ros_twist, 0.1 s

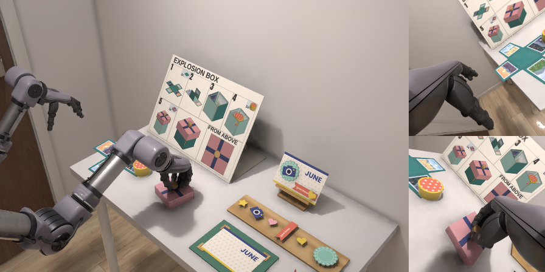R 636 -168 49, 0 0 -100, 97 25 0, 13, tips 15 33 123, 21 59 125, 5 62 126, -11 55 122, -30 56 109. L 554 286 114, 0 0 -100, -100 0 0, 96, tips 15 12 123, 26 -105 124, 5 -106 125, -16 -106 122, -40 -102 103. Base. Camera -21 -960 974, 57 57 -59, 70 -72 -1

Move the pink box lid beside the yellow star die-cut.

right_twist: {linear: {x: 0.000, y: 0.000, z: 0.000}, angular: {x: 0.00, y: 0.00, z: 0.00}}
right_gripper: {position: 0.000}
right_thumb: {thumb_x: 0.000, thumb_y: 0.000, thumb_z: 0.000}
right_index: {index_x: -0.010, index_y: -0.010, index_z: 0.000}
right_middle: {middle_x: 0.000, middle_y: -0.015, middle_z: 0.002}
right_ring: {ring_x: 0.000, ring_y: 0.000, ring_z: 0.000}
right_little: {little_x: 0.000, little_y: 0.000, little_z: 0.000}
left_twist: {linear: {x: 0.000, y: 0.000, z: 0.000}, angular: {x: 0.00, y: 0.00, z: 0.00}}
left_gripper: {position: 0.096}
left_thumb: {thumb_x: 0.000, thumb_y: 0.000, thumb_z: 0.000}
left_index: {index_x: 0.000, index_y: 0.000, index_z: 0.000}
left_middle: {middle_x: 0.000, middle_y: 0.000, middle_z: 0.000}
left_ring: {ring_x: 0.000, ring_y: 0.000, ring_z: 0.000}
left_little: {little_x: 0.000, little_y: 0.000, little_z: 0.000}
cmd_vel: {linear: {x: 0.000, y: 0.000}, angular: {z: 0.00}}
